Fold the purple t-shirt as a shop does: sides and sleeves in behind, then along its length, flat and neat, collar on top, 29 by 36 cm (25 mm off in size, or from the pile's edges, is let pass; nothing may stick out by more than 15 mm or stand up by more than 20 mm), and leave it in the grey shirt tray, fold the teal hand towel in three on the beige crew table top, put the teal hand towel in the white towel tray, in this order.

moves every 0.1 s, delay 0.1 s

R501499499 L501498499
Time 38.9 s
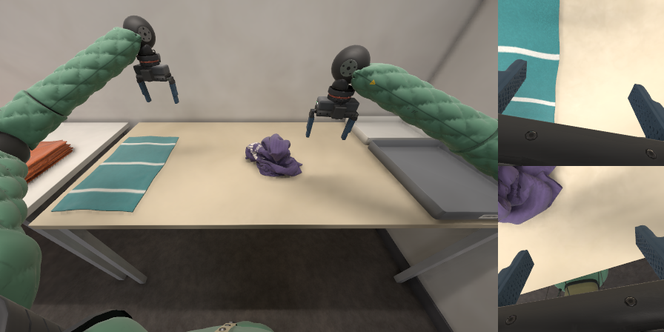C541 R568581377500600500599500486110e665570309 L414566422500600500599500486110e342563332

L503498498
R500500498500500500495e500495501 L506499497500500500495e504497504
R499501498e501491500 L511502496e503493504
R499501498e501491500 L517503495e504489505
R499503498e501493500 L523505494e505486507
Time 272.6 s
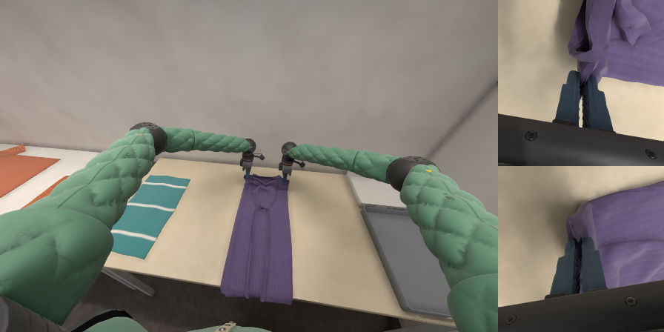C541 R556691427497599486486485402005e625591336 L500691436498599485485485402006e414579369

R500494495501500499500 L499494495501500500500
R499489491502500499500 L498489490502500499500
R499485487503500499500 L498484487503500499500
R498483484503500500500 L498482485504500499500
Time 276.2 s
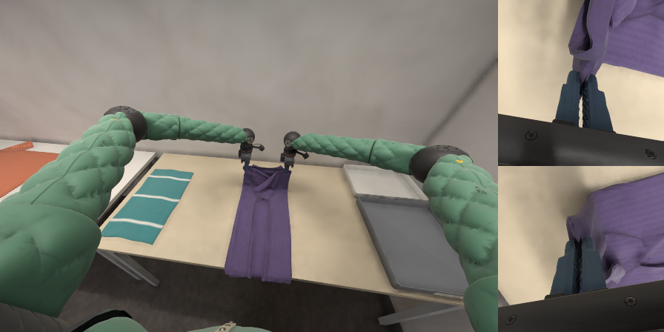C541 R556672429499600500486500401005e634579334 L499672437500600500486500401006e403565368

R502497517 L502498516e524508506 B482500499
R503498516 L503497517 B482500500
R502498516 L502497517 B482500500
R502498517501499499500 L501499516 B482500499
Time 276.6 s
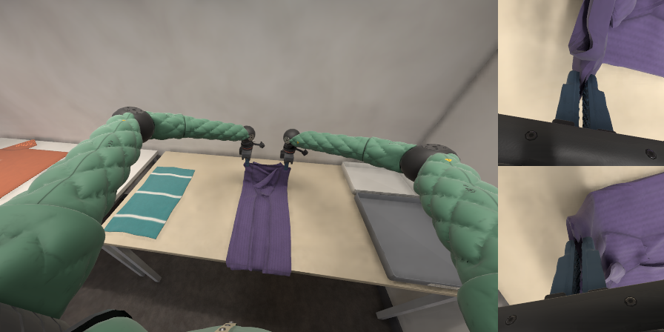C541 R557672436499600500486500401005e629580337 L500672444500600500486500401006e408566370

R502498517 L502499516 B482501499
R501498516 L501498516 B483501499
R501499515500500500500 L500498515 B483500500
R502498515 L501498514 B484500500
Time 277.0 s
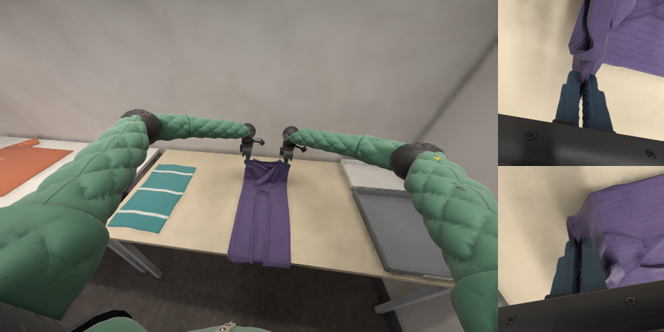C541 R558672444500600500487500401005e624580340 L500672452500600500486500401006e413568370

R501498514 L502498513 B485500500
R502498513 L502498513 B486500499
R501498512 L501498513e526512503 B486500499
R501498512 L502498512e527511503 B487501499
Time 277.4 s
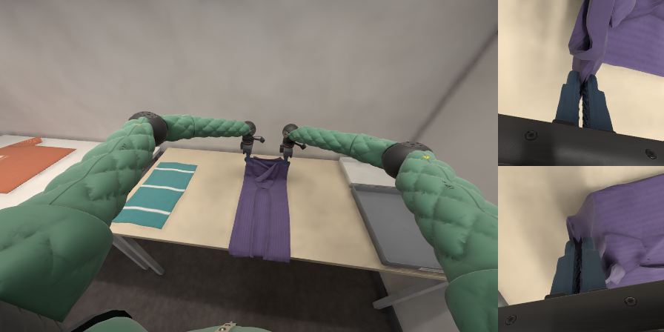C541 R559672450500600500487500401005e619581342 L501672458500600500486500401006e417570371

R501498510 L501497510 B488501500
R501497509 L500497509 B489500500
R500498508 L500499508 B490500500
R501498507 L501498506 B492500500
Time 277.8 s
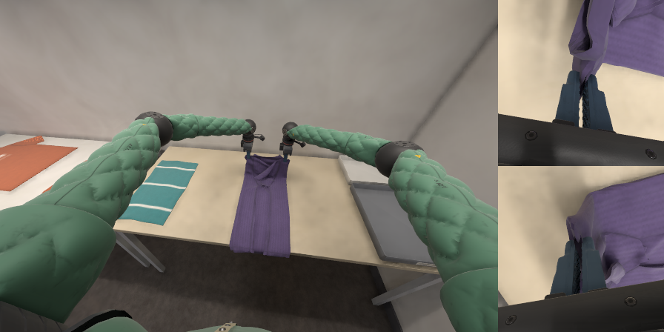C541 R559672454500600500487500401005e615582343 L502672462500600500486500401006e422571371

R501499505 L500498506 B493500500
R501499504 L500499505 B494500500
R501498503 L500499502 B496500500
L500498500 B498500500
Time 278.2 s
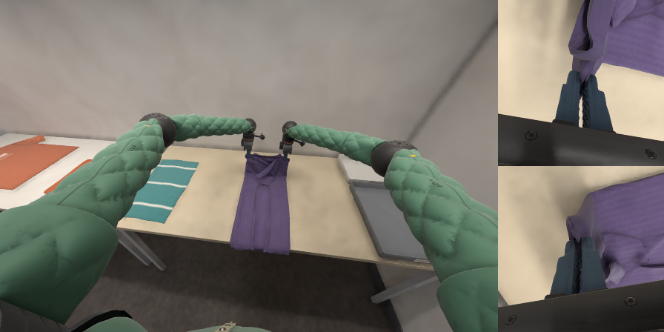C541 R559672457500600500487500401005e612582344 L502672465500600500486500401006e424572371

R500498500 L500498500
hold
hold
hold
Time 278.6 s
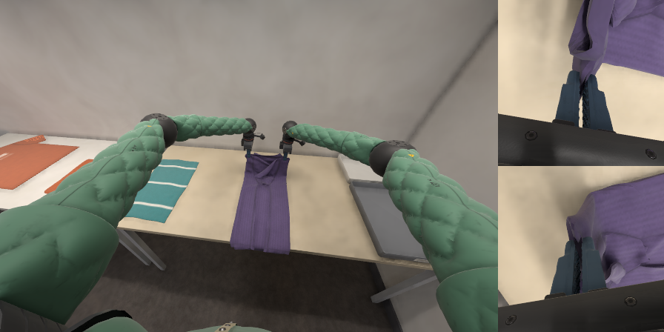C541 R559672458500600500487500401005e611582344 L502672465500600500486500401006e425572371

L500497498
hold
hold
hold
R500498498 L500498498
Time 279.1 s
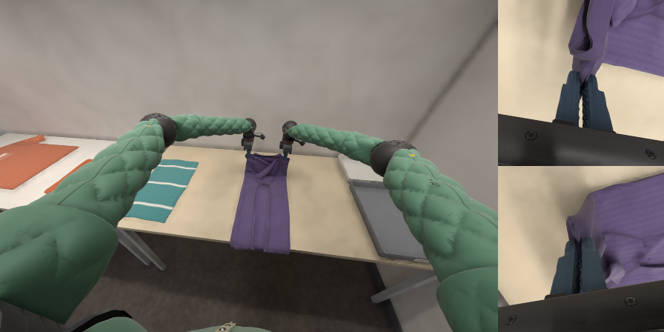C541 R559672457500600500487500401005e611582344 L502672465500600500486500401006e425572371

R500496495 L499496495
R499489490 L499489489
R498480482 L498480482
R497470472 L496470472
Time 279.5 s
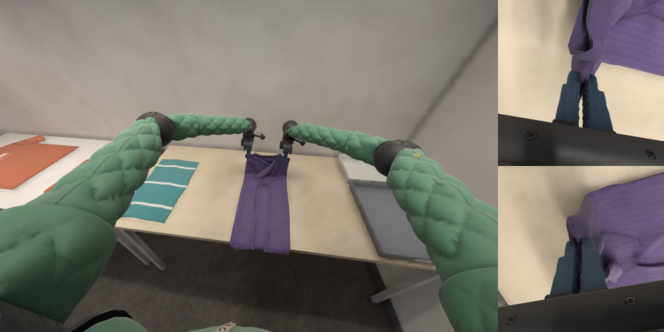C541 R559670455500600500487500401005e613581343 L502670462500600500486500401006e422571370

R496465464 L495465465e481481498
R495463460 L495464460
R495465459 L495465459
R495470459 L495470458500500500500
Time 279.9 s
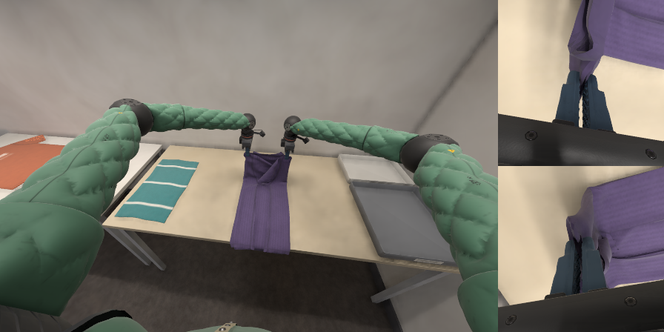C541 R557656441500600501487501401005e627573338 L500656449500600501486501401006e409560369

R495472458500500500500 L494472457
R494474455501500500500 L494474455501500500500e478485492
R494475452502500500500 L493475453502500500500e478482491
R494480452503500500500 L493480453502500500500e479487491
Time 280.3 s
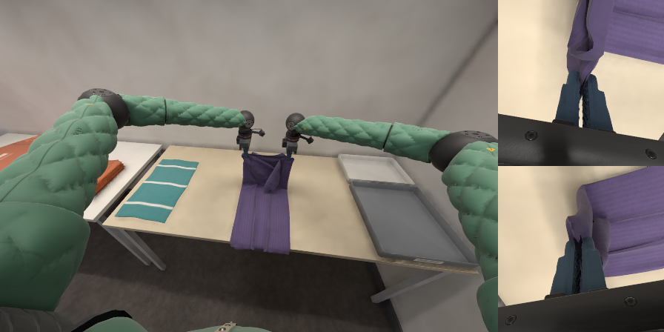C541 R555645423500600503487503401005e639567331 L497645431501600503486503401006e396551365

R495488456502500500500 L494488456502500499500e483497493
R495498459502500500500 L495498459502500499500e486500494
R495507462503500499500 L495508461503500500500
R495515463503500499500 L494516464503500500500
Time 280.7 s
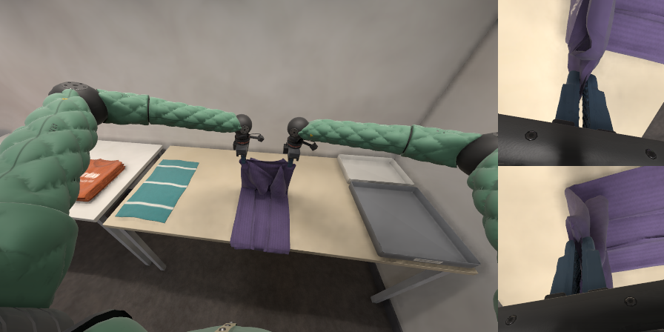C541 R553642407501600507487507401005e649564325 L495642414502600507486508401006e385546361

R496519465503500500500e507510493 L495519466503500499500
R496525465503500500500 L495524465503500499500
R496527465504500500500 L496527464504500500500e498514500
R496528466505500499500 L496528467504500500500e498516500
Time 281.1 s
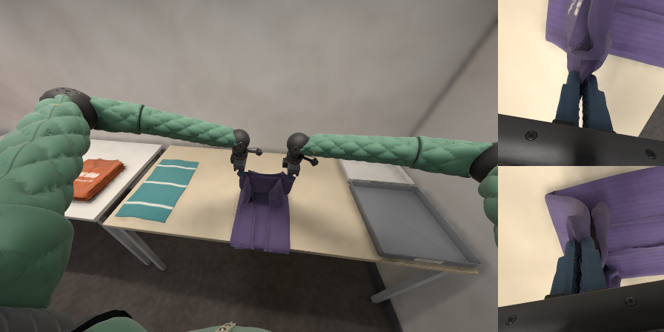C541 R551651393501599512487512402005e654567320 L493651400502599512486512402006e379549358

R496528467505500499500 L496529467504500499500e499518500
R496530467505500499500 L495530467504500499500
R496526468505500500500 L495526468505500499500
R496528465506500500500 L495528466506500500500
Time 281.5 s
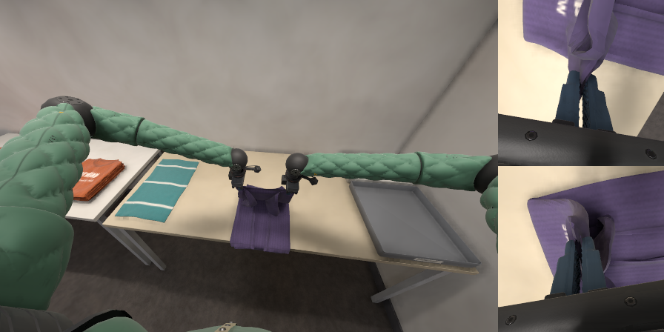C541 R549663380503598519487519403005e657573317 L491663387503598519486519403006e377554358

R495529464507500499500 L495529464507500499500
R495531462508500499500e500523494 L495531462508500499500e501527498
R495531462508500499500 L494532462509500499500e501531498
R496533462509500499500 L495533462509500499500e503534498
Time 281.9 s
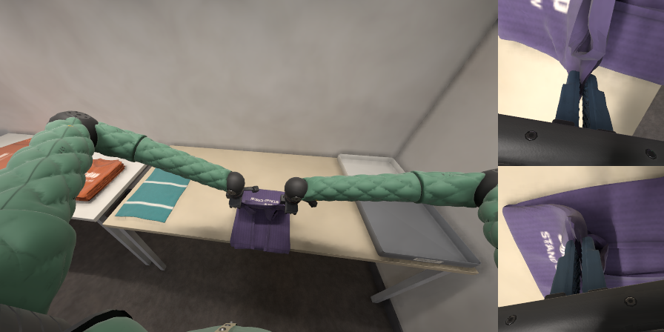C541 R547676365503596529488529405005e659582313 L489676373504596529487529405006e374564357

R496531465509500499500 L495531465509500499500e501534497
R496527469508500499500 L496527469508500499500e503532497
R497522474507500499500 L496522474507500499500e503527497
R497515481505500499500 L498515482505500499500
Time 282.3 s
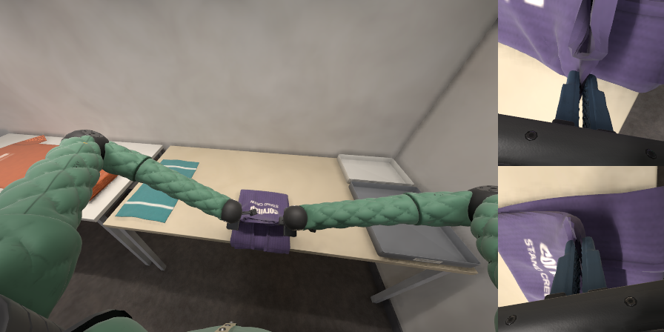C541 R545688352505592540488540409005e659593309 L487689360506592540487540409006e375578355

R499509488503500499500 L498509488503500499500
L499503494
R500500498
hold
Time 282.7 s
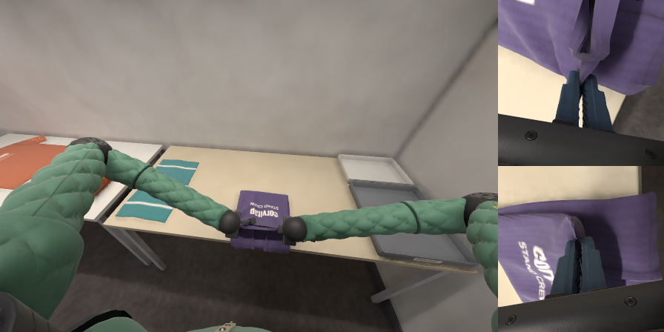C541 R545692348506590543489543411005e658598308 L487693356507590543488544411006e374583354

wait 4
R500500497501500500500 L500501497
R499502495 L500503496501500500500
R499505494 L499505494
R499506493501500500500 L499505493501500500500
